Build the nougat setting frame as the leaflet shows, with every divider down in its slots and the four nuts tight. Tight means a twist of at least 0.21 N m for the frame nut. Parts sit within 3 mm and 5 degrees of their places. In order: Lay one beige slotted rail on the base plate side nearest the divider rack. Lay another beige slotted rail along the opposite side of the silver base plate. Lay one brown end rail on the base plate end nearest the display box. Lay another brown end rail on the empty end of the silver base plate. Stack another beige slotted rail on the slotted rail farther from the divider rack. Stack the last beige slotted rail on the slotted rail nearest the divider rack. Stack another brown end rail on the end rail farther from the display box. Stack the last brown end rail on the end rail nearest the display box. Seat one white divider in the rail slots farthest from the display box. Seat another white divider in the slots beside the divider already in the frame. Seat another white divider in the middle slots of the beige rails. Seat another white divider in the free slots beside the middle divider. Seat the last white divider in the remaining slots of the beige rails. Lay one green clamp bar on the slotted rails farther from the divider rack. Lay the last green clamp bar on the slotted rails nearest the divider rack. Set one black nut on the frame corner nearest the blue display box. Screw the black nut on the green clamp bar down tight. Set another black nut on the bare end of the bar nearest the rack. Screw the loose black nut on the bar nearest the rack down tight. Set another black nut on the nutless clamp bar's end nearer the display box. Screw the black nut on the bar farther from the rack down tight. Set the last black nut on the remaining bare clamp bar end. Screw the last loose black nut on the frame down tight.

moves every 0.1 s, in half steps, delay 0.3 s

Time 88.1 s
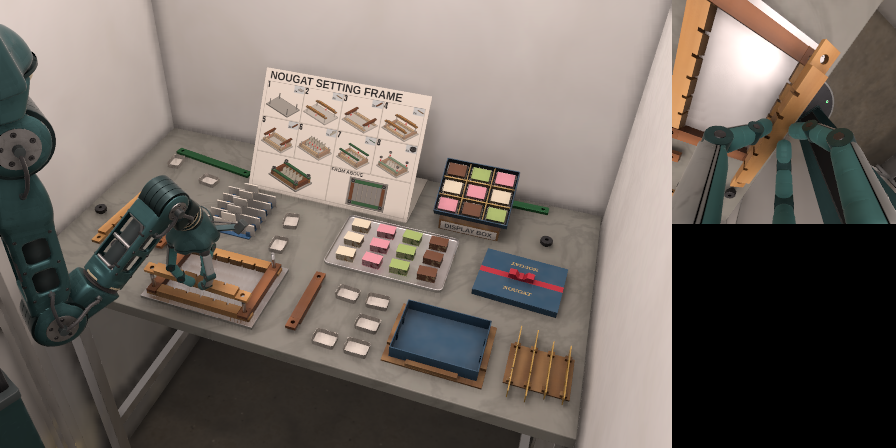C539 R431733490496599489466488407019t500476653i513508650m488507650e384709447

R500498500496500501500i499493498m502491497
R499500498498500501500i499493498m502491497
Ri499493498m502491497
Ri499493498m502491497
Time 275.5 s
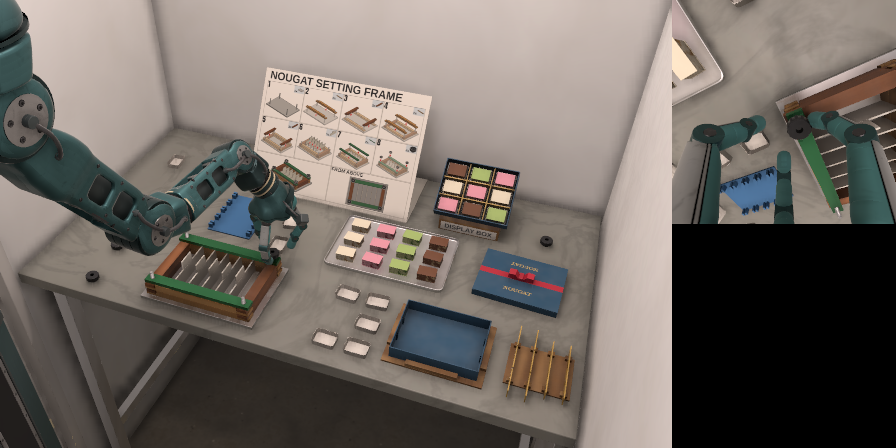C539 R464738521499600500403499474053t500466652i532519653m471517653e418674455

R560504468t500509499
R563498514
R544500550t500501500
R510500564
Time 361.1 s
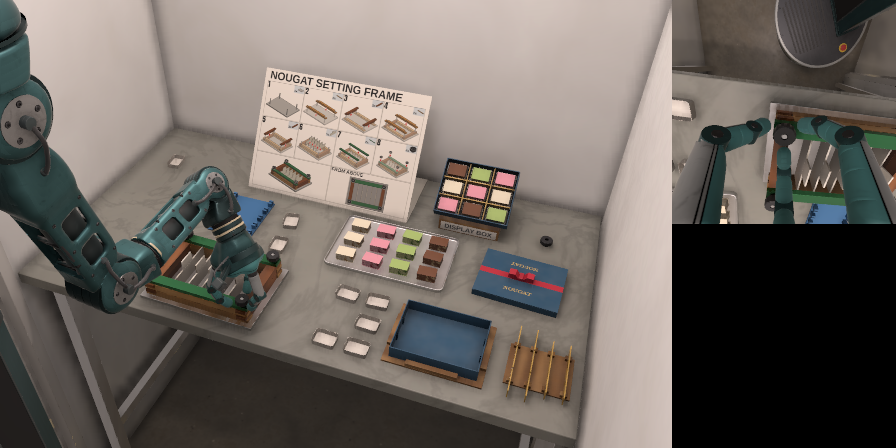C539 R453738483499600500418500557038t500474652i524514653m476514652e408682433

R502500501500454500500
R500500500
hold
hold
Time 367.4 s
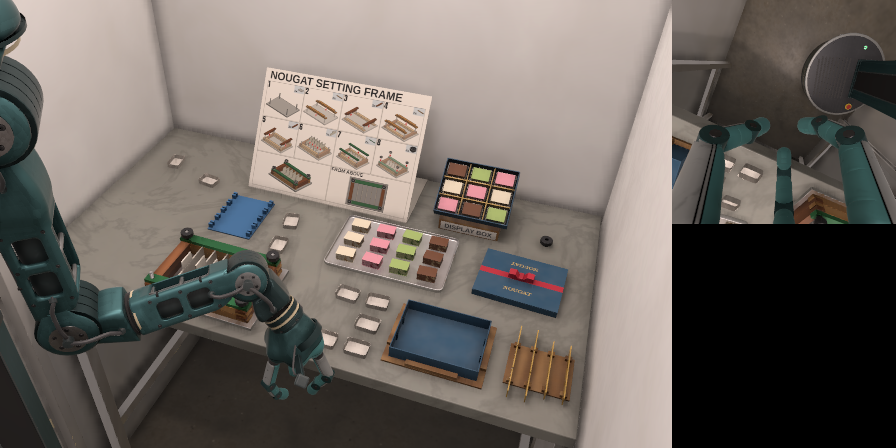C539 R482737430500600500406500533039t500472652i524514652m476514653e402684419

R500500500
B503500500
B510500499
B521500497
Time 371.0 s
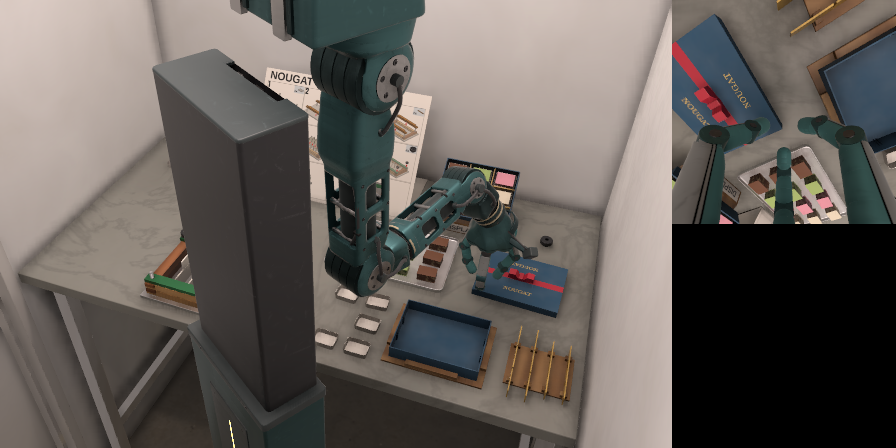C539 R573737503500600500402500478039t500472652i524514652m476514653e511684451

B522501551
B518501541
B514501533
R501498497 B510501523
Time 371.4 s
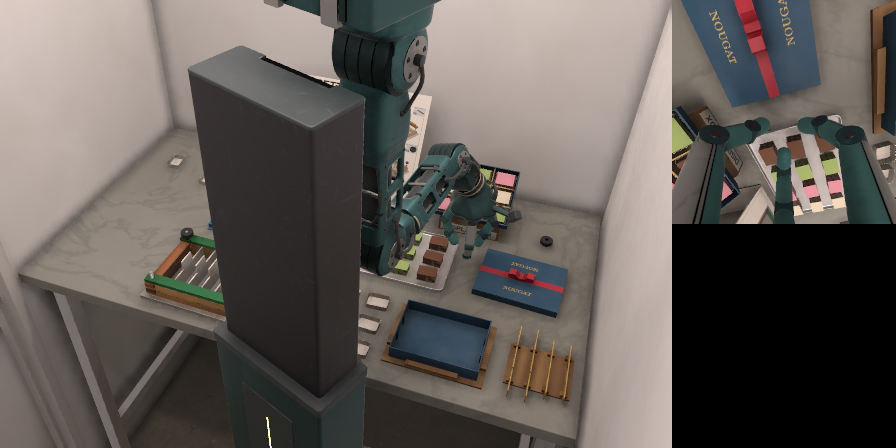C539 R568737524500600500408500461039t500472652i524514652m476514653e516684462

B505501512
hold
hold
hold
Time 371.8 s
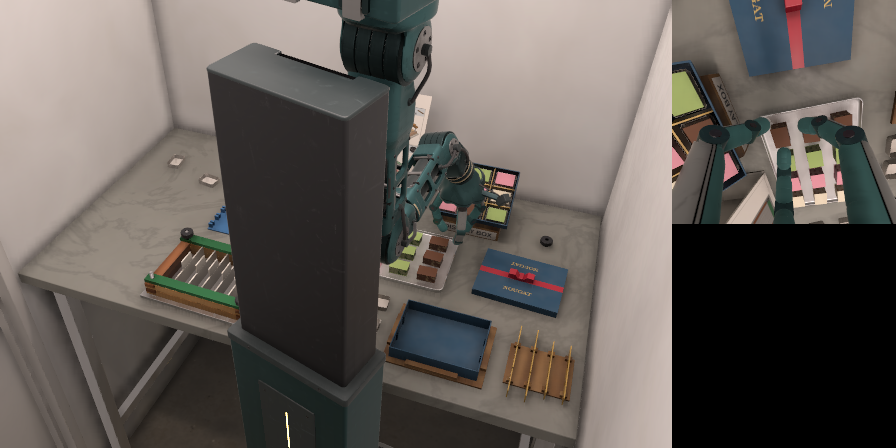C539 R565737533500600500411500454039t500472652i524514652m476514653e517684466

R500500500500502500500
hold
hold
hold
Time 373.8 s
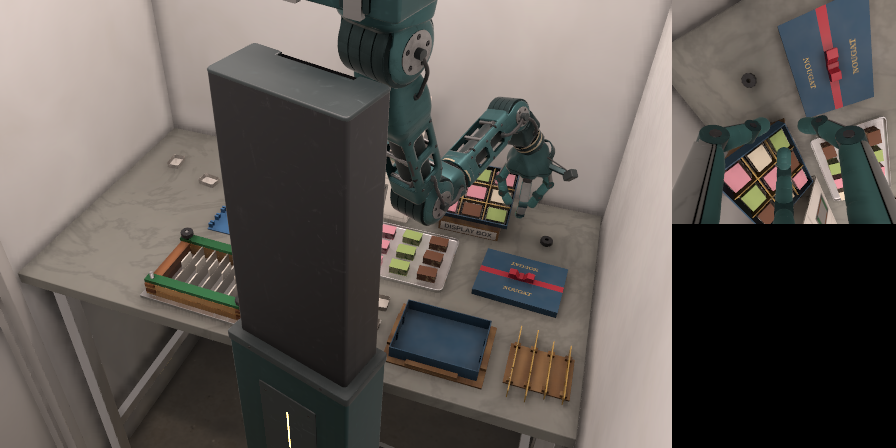C539 R604724538500600500403500475039t500472652i524514652m476514653e541677489

R544538507501508497500
R532546506
R522548504
R512538501
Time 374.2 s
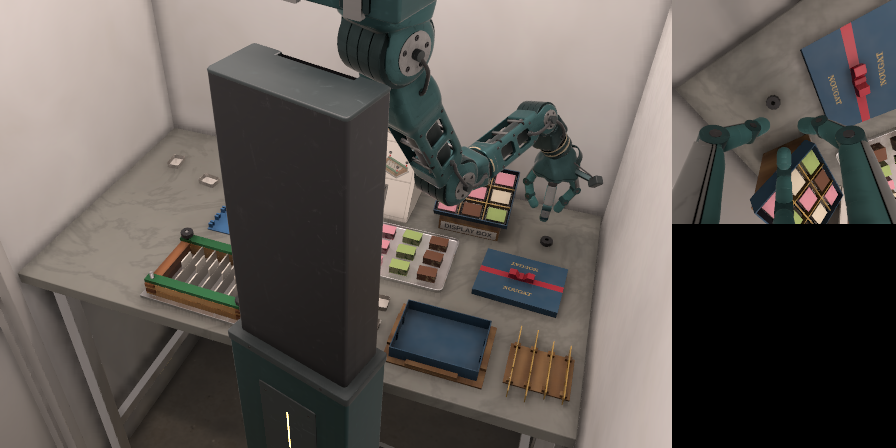C539 R617730540499600500401499484039t500472652i524514652m476514653e550672494

R504524500
R500512500
hold
hold
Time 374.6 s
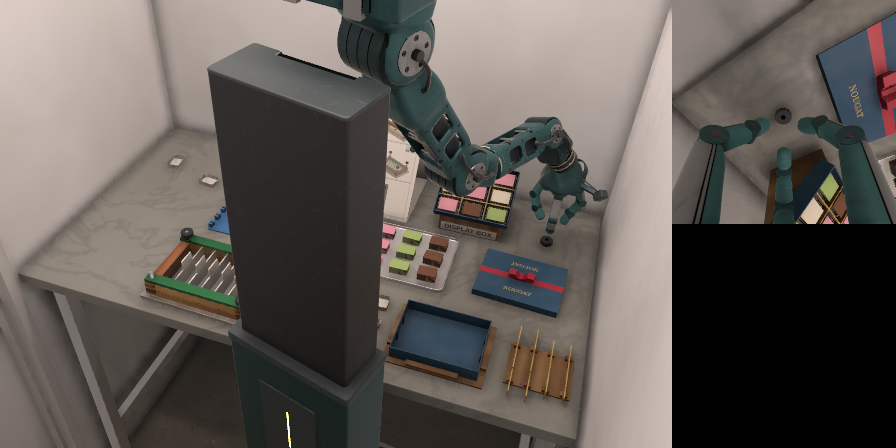C539 R620738541500600500401500484039t500472652i524514652m476514653e553670496

R498512501
R501526502
R501536502
R501542502
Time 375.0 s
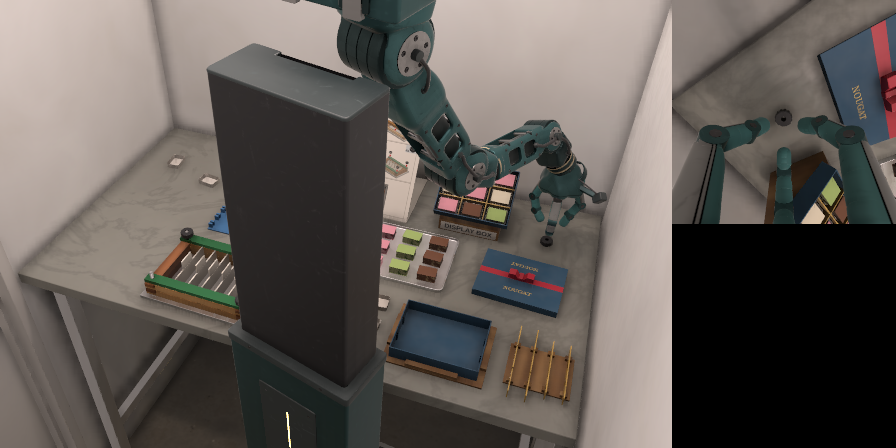C539 R620739541500600500401500484039t500472652i524514652m476514653e553669496

R500538500
R499526498
R499518498
R499514498
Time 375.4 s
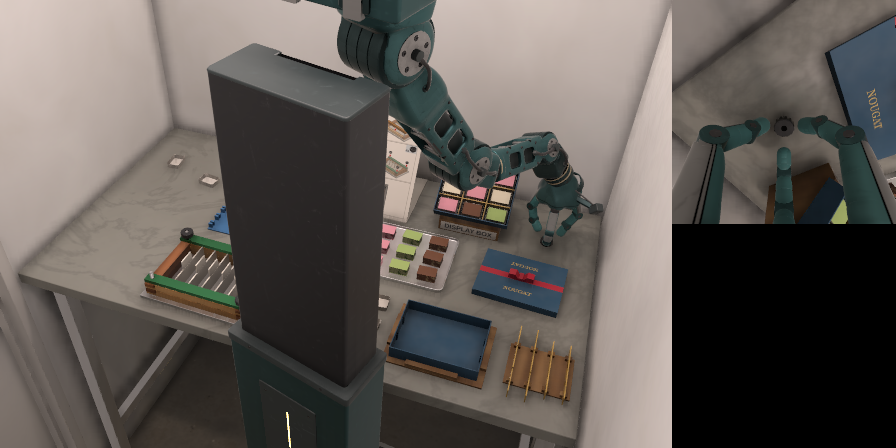C539 R620748541500600500401500484039t500472652i524514652m476514653e555667498

R500508500
hold
hold
hold
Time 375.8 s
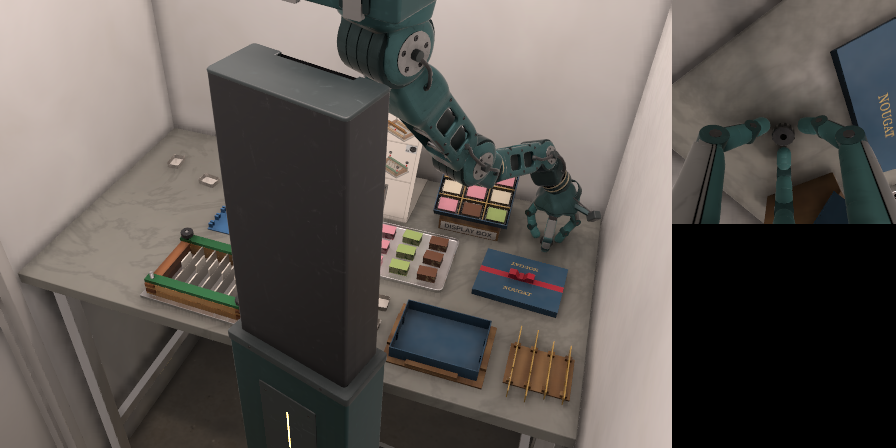C539 R620751541500600500401500484039t500472652i524514652m476514653e556666499

Rt500505500i495497500m505497500
Rt500511500i491495500m510494500
Rt500512500i490494500m510494500
Rt500503499i496498498m505497498
Rt500505497i492496496m508495495
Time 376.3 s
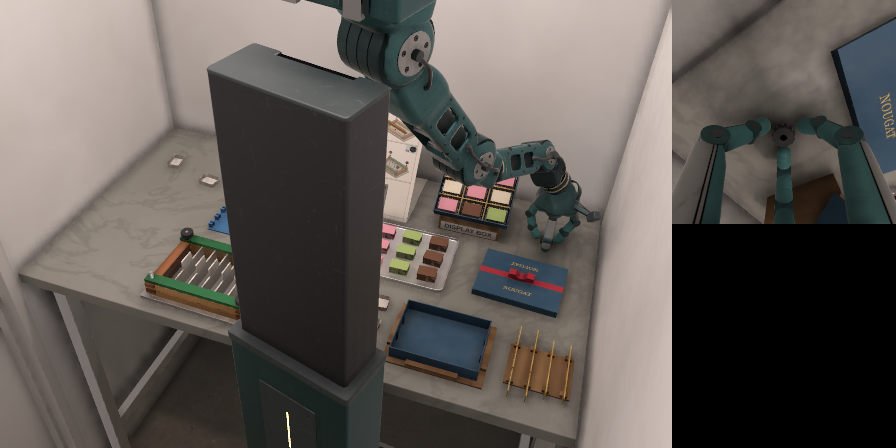C539 R620751541500600500401500484030t500477652i520512653m480512653e556666499

Ri492495495
R500492500
R500478500
R498462501i493496497
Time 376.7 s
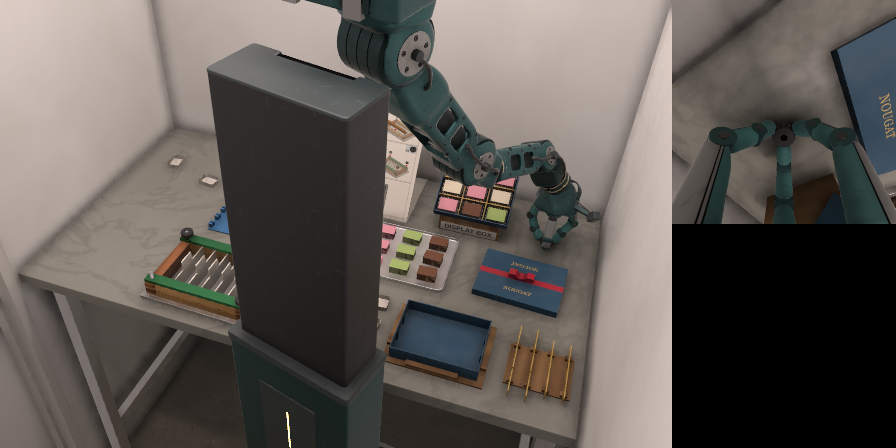C539 R620751541500600500401500484023t500480652i517510652m483510652e556666499

R496446500
R493434499
R489432497
R485434497
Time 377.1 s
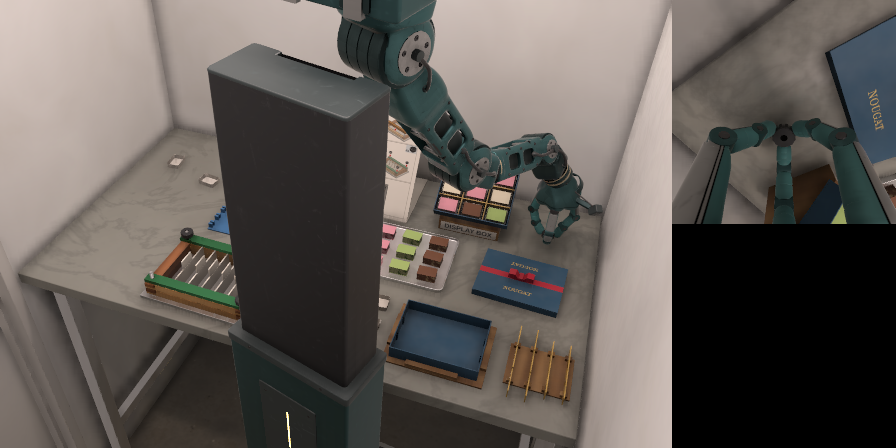C539 R620743541500600500401500484023t500480652i517510652m483510652e553669496

R479440495
R470446495
R461450495498496501500
R453456495498492501500
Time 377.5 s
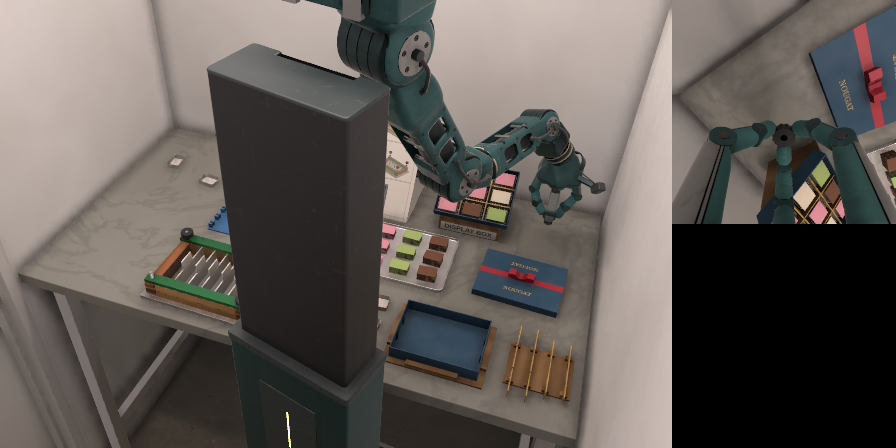C539 R616729540501600500401501484023t500480652i517510652m483510652e549672493

R447464493501490502500
R436476490501488502500
R427486485498484501500
R416492485498478501500
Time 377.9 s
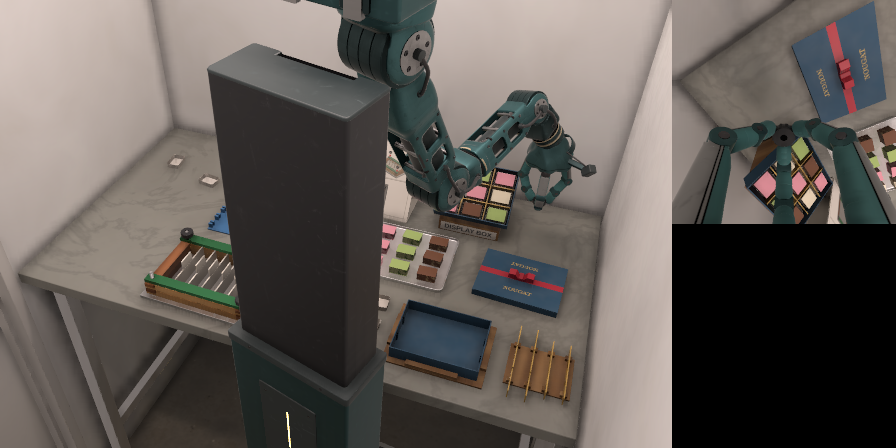C539 R607719539501600501402501479023t500480652i517510652m483510652e543676490

R403498482501470502500
R398500480501464502500
R396500481498462501500
R397500483498462501500
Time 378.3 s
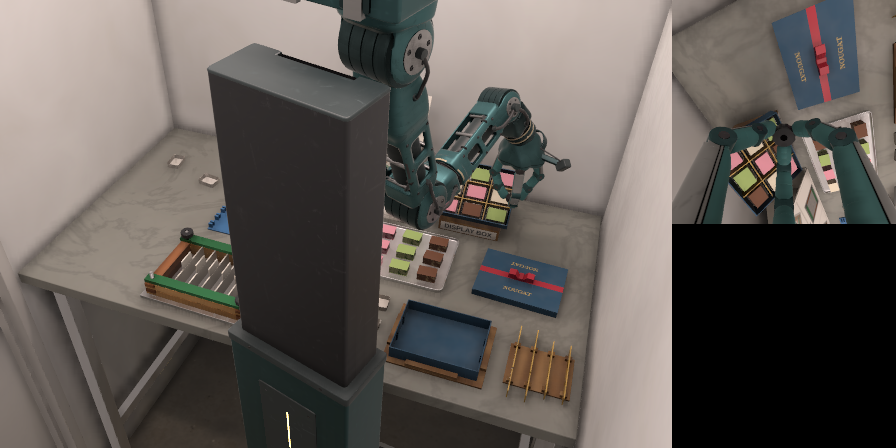C539 R589717536501600501407501463023t500480652i517510652m483510652e531681481

R397500483499462503500t500506497i493495497m506495497
R397500483501462502500
R396500481501462502500i494495497m506495497
R393502480499460503500i494495497m506495497
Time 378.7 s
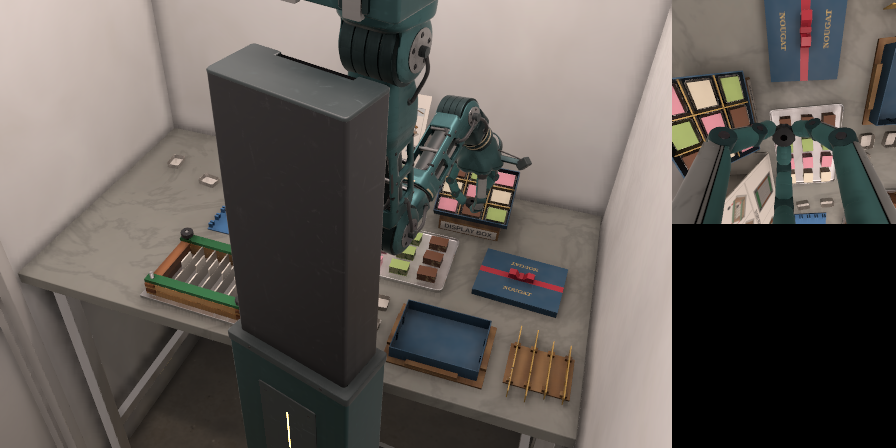C539 R566717531501600500421500439023t500480652i517510652m483510652e519684469

R393502480499462503500i494495497m506495497
R394502482501462502500i493495497m506495497
R396500481501462502500i494495497m506495497
R395500479499462503500i494495497m506495497
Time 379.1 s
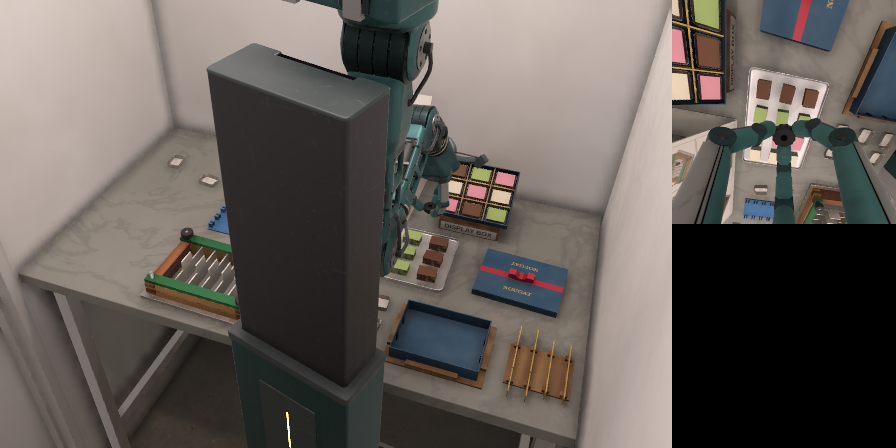C539 R543717527501600500442500419023t500480652i517510652m483510652e513683454

R395502479499462503500i494495497m506495497
R395502479501462502500i494494497m506495497
R392502481501462502500i494494497m506495497
R392500481499462503500i494494497m506495497
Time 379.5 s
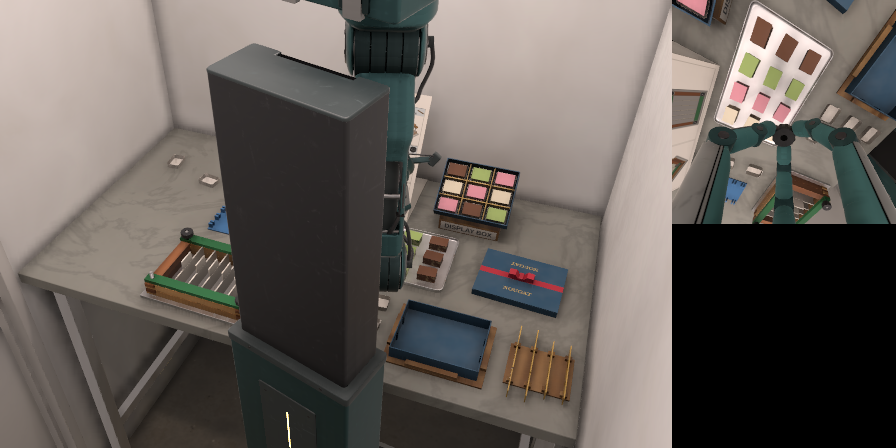C539 R521717523501600500468500405023t500480652i517510652m483510652e518681444

R393500483499462503500i494494497m506495497
R392502486499462503500i494494497m506495497
R392504486499462503500i494494497m506495498
R393504483499462503500i494494497m506495498
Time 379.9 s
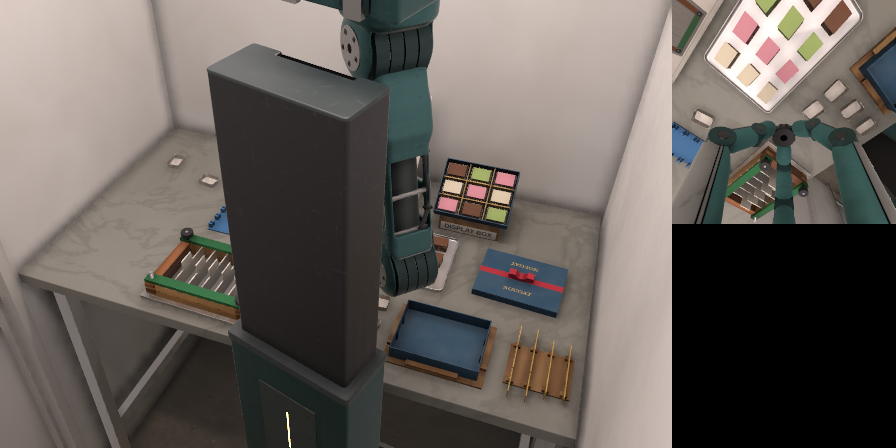C539 R498717518501600501496501400023t500480652i517510652m483510652e528681446

R391504484499462503500i494494497m506495497
R390502482498462501500i494494497m506494497
R389502480498462501500i494494497m506494497
R389500480499462503500i494494497m506494497
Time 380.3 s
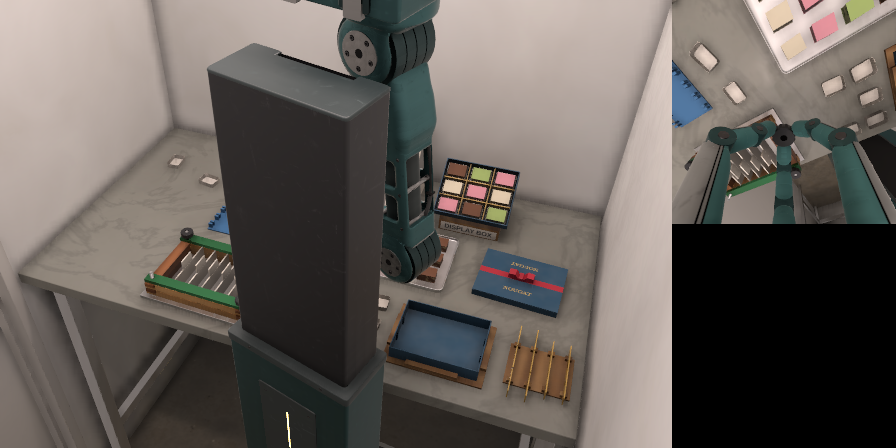C539 R475717514501600501525501403023t500480652i517510652m483510653e526683457

R390498482499462503500i494494497m506494497
R393498483499462503500i494494497m506494497
R395498484498462501500i494494497m506494497
R398496485498464501500i494494497m506494497
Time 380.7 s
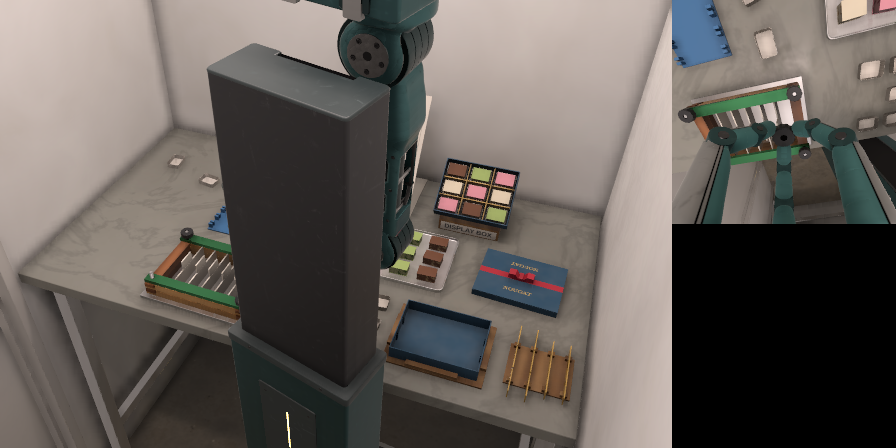C539 R452717510501600501551500414023t500480652i517510652m483510653e515684466

R400496484499468503500i494494497m506494497
R411498485499476503500i494494497m506494497
R428502487501484502500i494494497m506494497
R441504490501488502500i494494497m506494497
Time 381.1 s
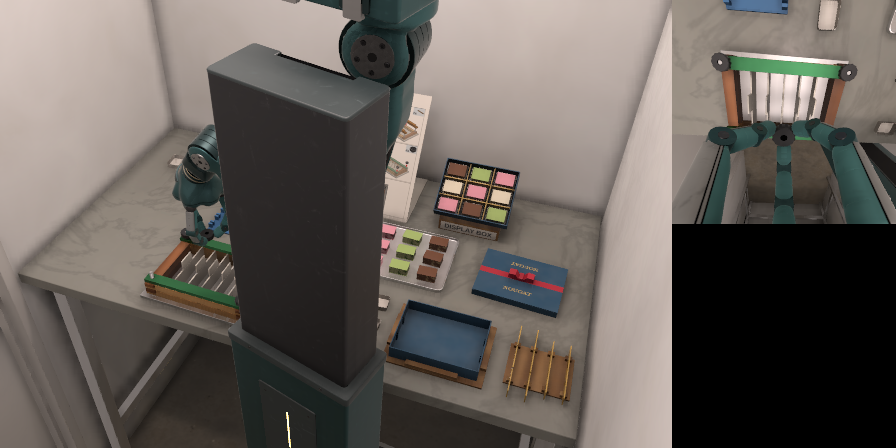C539 R429717506501600500572499431023t500480652i517510652m483510653e500682472

R446506492499492503500i494494497m506494497
R449510492499494503500i494494497m506494497
R453516492500496500500i494494497m506494497
R458524492500496500500i494494497m506494497
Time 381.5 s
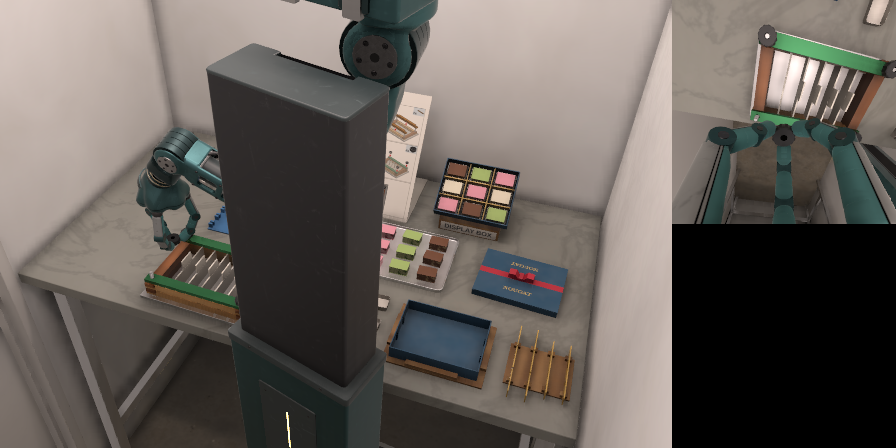C539 R415718504500600500579500438023t500480652i517510652m483510653e490679474

R463534494i494494497m506494497
R475538495i494494497m506494497
R487536497i494494497m506494497
R496526500i494494497m506494497
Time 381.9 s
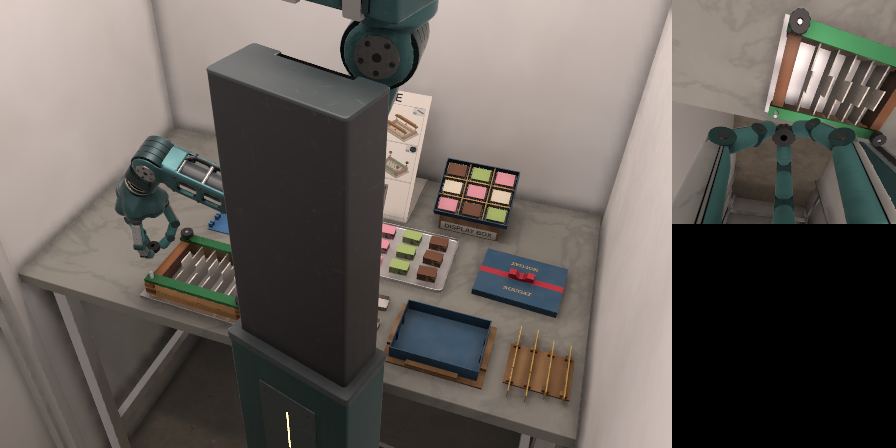C539 R406723502501600500580499441023t500480652i517510652m483510653e483676475

Ri494494497m506494497
Ri494494497m506494497
Ri494494497m506494497
Ri494494497m506494497
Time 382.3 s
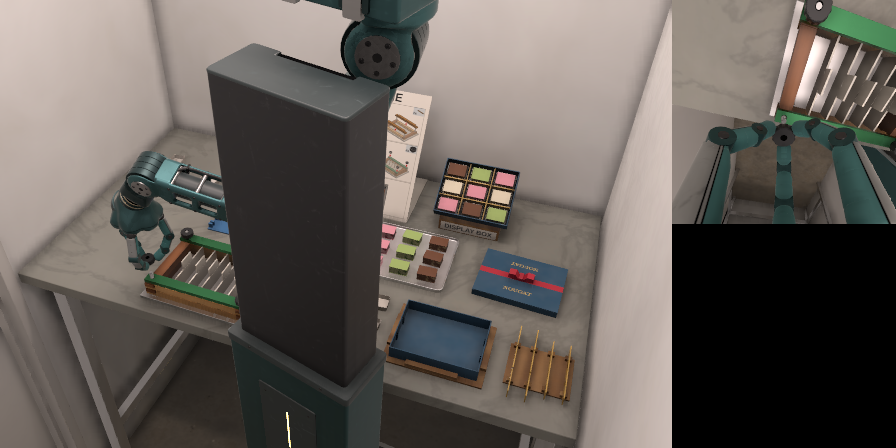C539 R404729502500600500580500440023t500480652i517510652m483510653e482676475

R500506500i494494497m506494497
R500516500498500501500i494494497m506494497
R500524500i495494497m506494497
R500524500i495494497m506494497
R500518500i495494497m506494497
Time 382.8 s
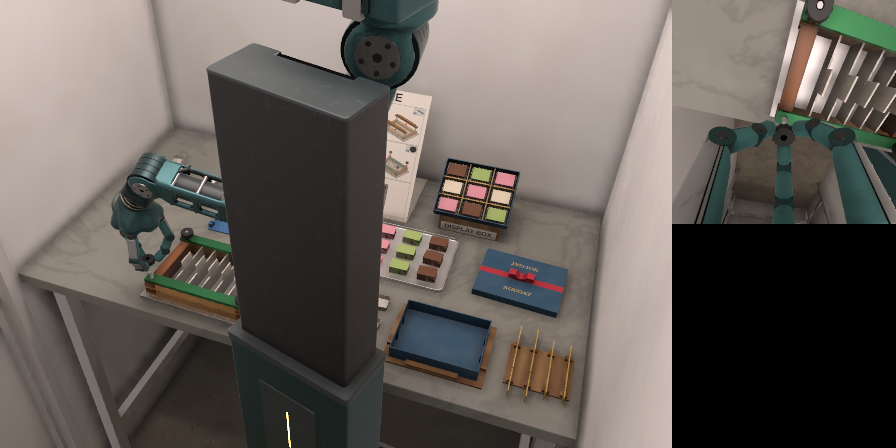C539 R404731502500600500580500440023t500480652i517510652m483510653e482676475

R500512500i495494497m506494497
R500508500i495494497m506494497
R500508500i495494497m506494497
R498508501t500505498i495494497m505494496
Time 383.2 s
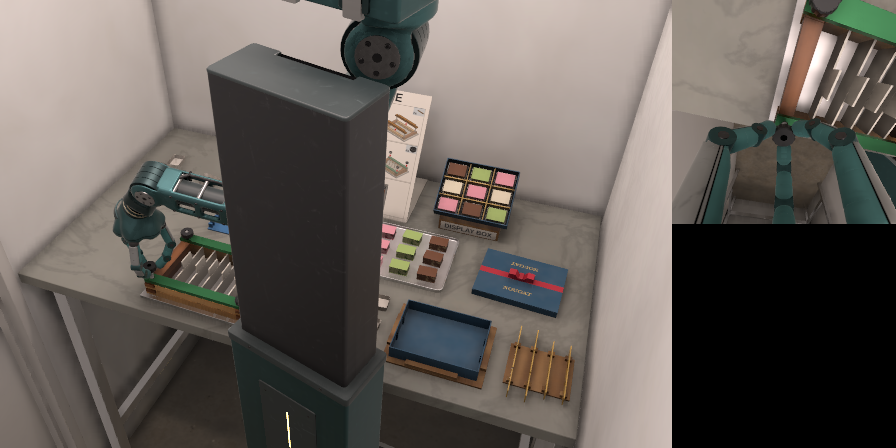C539 R404735502500600499580500440023t500480652i517510652m483510653e482676475

Ri495494497m505494496
R500500500i495494497m506494496
Ri494494497m506493497
Ri494494497m506493497
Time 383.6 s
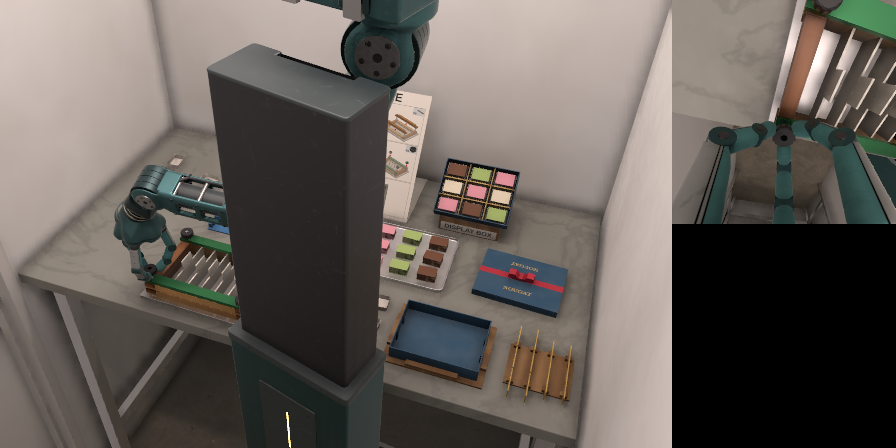C539 R404736502500600499580500440022t500481651i517510652m483510652e482676475

R500502500i494494497m506493497
R500506500i494494497m506493497
R500510500i494494497m506493497
R500508500t500506498i494494497m506493497
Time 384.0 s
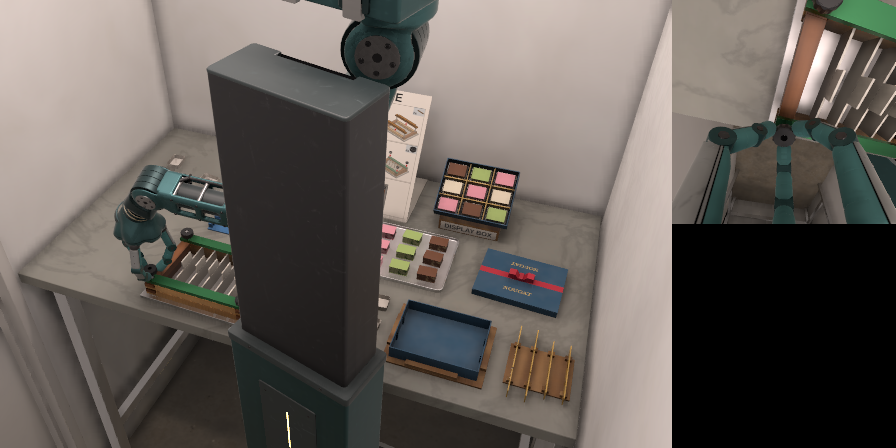C539 R404736502500600499580500440023t500481652i517510652m483510652e482676475

R500504500i494494497m506493497
Ri494494497m506493497
R500506500499522498500i494494497m506493497
R500506500499564498500i494494497m506493497
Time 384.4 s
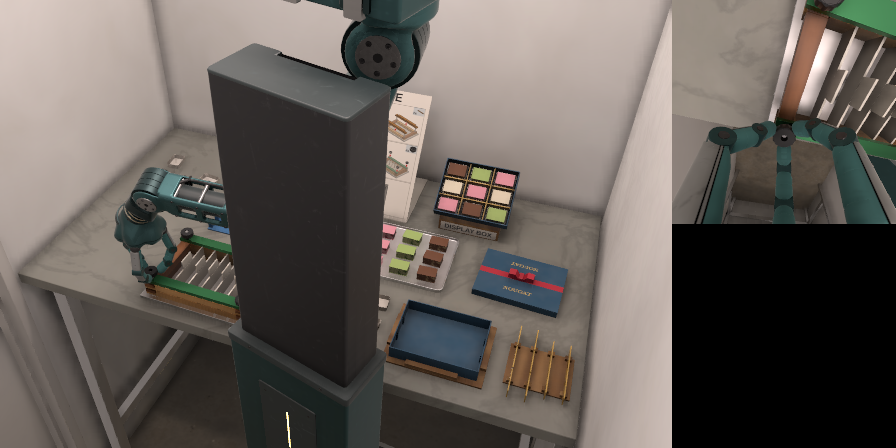C539 R404737502500600499580500440023t500481652i517510652m483510652e482676475

R500506500499594498500i494494497m506493497
R500506500500606500500t500505498i494494497m506493496
R500504500502588499500i494494497m506493497
R498504501502546499500i494494497m506493497
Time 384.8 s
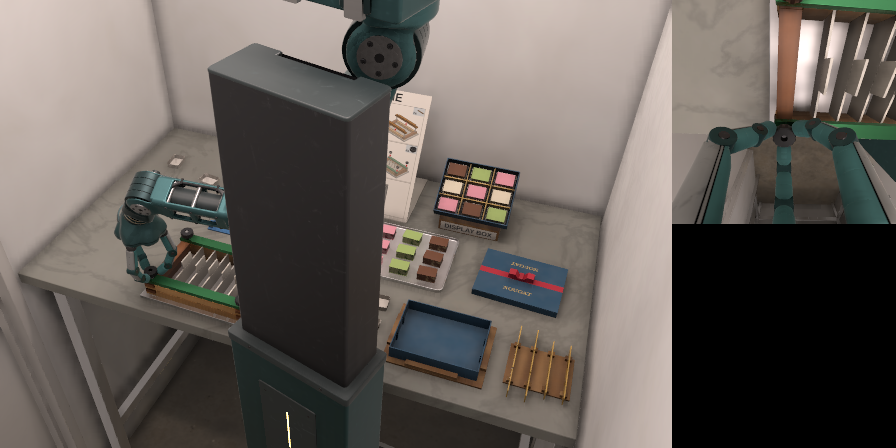C539 R404738502500600498551499414022t500481652i517510652m483510652e477674474

Ri494493497m506493497
R500504500500502500500t500506498i493493497m506494497
Ri493493497m506494497
Ri493493497m506494497
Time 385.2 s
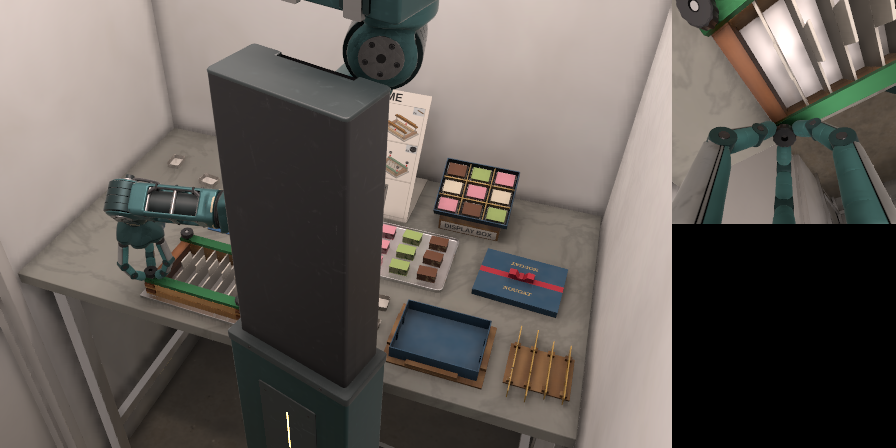C539 R404738502499600499514500401022t500481652i518510652m483510652e471670473

R498500501t500505498i494493497m506494497
Ri493493497m506494497
Rt500506498i493493497m506494497
Ri493493496m506494497
Rt500504499i496495498m504496498
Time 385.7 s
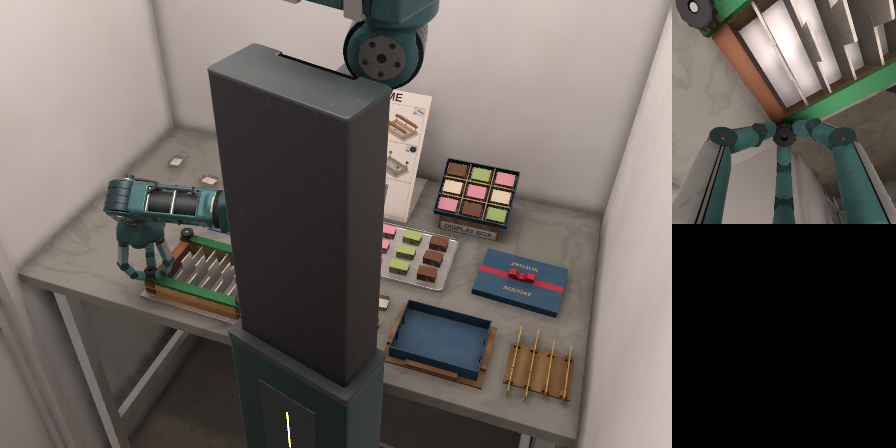C539 R404737502499600499514500401023t500481652i518510652m483510652e471670473

Rt500501499i499499499m501499499
Rt500499500i501500500m499500500
Rt500498500i501501500m499501500
Rt500498500i502501500m498501500
R500502500t500497500i502501500m498501500
Rt500493500i506503500m494504500
Rt500489500i509505500m490506500
hold
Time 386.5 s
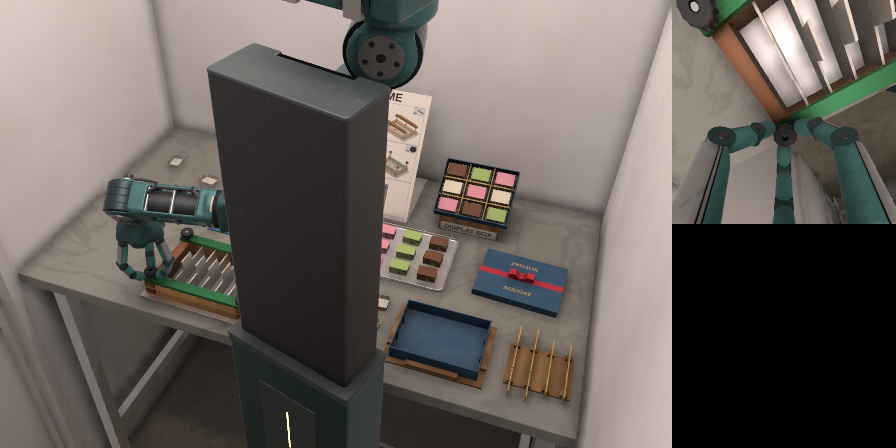C539 R404737502499600499513500401028t500478652i520512653m481511652e471670473

hold
hold
hold
R499500507
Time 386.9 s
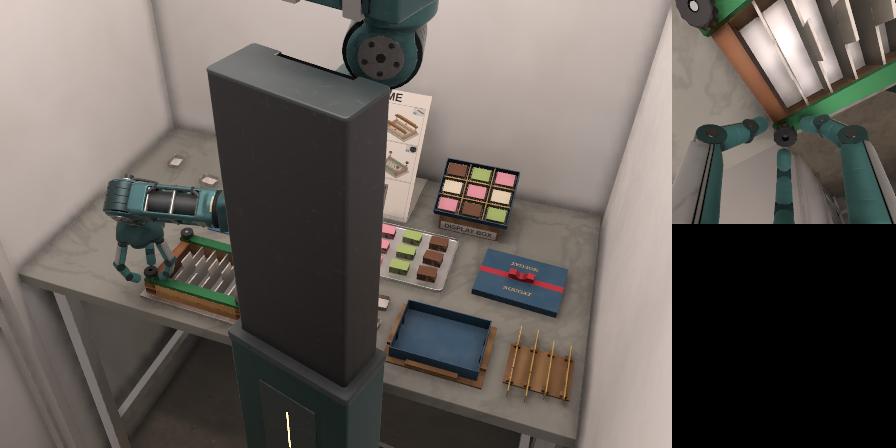C539 R404738502499600499513500401048t500468652i528516653m472516652e471670473

R498500530501500497500
R489500539
R469498505
R464498465t500499500
